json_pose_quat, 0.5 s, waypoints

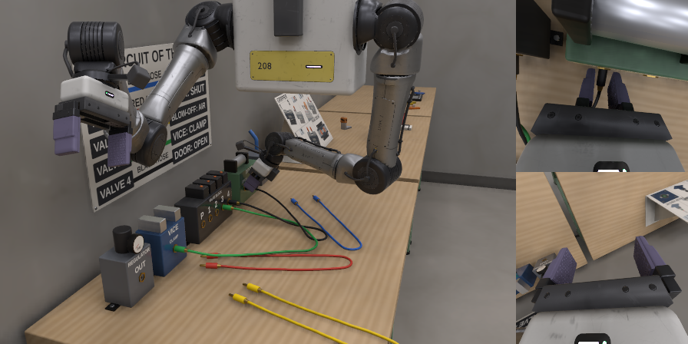R 636 -133 392, 44 20 -87, 90 -9 43, 94. L -136 -204 65, 1 -56 -83, -100 -1 0, 24. Base. Camera 1179 352 585, -88 -36 -32, -37 93 -2
{"right": {"position": [0.636, -0.133, 0.392], "rotation": [0.084, 0.701, 0.668, 0.236], "gripper": 0.094}, "left": {"position": [-0.136, -0.204, 0.065], "rotation": [0.208, 0.680, -0.671, 0.210], "gripper": 0.024}, "base": [0.000, 0.000, 0.000]}

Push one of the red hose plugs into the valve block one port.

{"left": {"position": [-0.088, -0.168, 0.109], "rotation": [0.207, 0.681, -0.670, 0.209]}}
